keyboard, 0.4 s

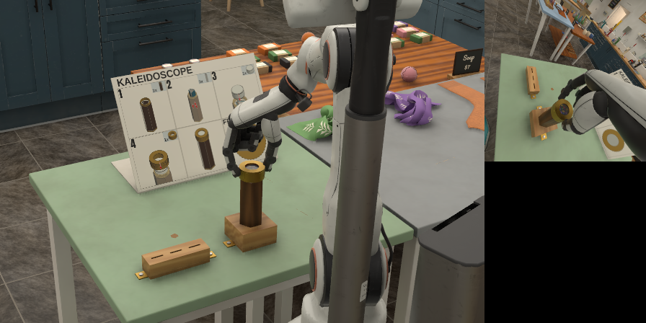R 37 852 1593, 0 100 0, -98 0 19, 22, tips 0 37 176, 39 99 178, 9 63 99, -14 58 88, -31 58 80. Camera 1043, 1 47 88, 100 -2 0

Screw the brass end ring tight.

> x8 thumb 11 0 -1 index -10 2 1
